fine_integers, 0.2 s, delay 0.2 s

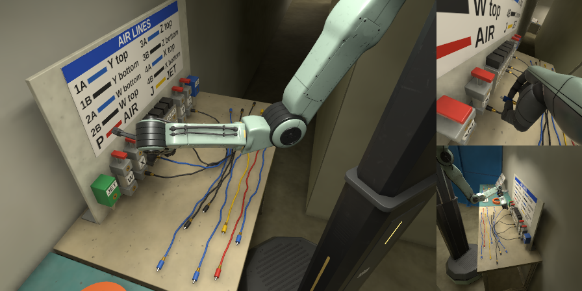R 362 463 133, 24 21 -95, 66 -75 0, 0, tips 23 42 128, 25 67 130, 8 55 75, -14 52 67. Base. Camera -316 602 762, 66 -36 -66, -48 -88 0
36180,46343,13341,-28036,-10625,-4511,40,2314,4153,12820,2459,6740,13030,825,5465,7518,-1368,5242,6692,0,0,0

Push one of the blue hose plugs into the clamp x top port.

38368,48045,13269,-28388,-10197,-4197,24,2458,5257,12309,2708,5641,12379,827,5463,7528,-1367,5239,6701,15,0,5
